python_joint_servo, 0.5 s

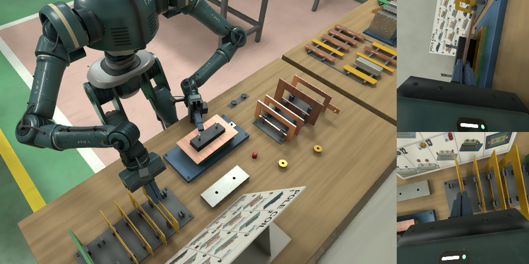R joints 52 45 -45 95 47 -83 34, 590 -284 113, 50 0 -87, 0 -100 0, 1. L joints 44 37 -95 114 -52 -55 13, 452 8 59, 87 -49 -6, -6 3 -100, 5. Torso joints 416. Base. Camera 941 -453 868, -46 43 -78, 67 75 1
right.servo_j([0.915, 0.780, -0.777, 1.658, 0.826, -1.447, 0.600])
right.gripper.move(0.001)
left.servo_j([0.769, 0.638, -1.662, 1.983, -0.915, -0.958, 0.227])
left.gripper.move(0.005)
torso.move(0.416)
base.move(0.000, 0.000, 0.000)

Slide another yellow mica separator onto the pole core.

right.servo_j([0.950, 0.818, -0.884, 1.938, 0.635, -1.456, 0.586])
right.gripper.move(0.000)
left.servo_j([0.782, 0.641, -1.681, 2.001, -0.864, -0.968, 0.207])
left.gripper.move(0.020)
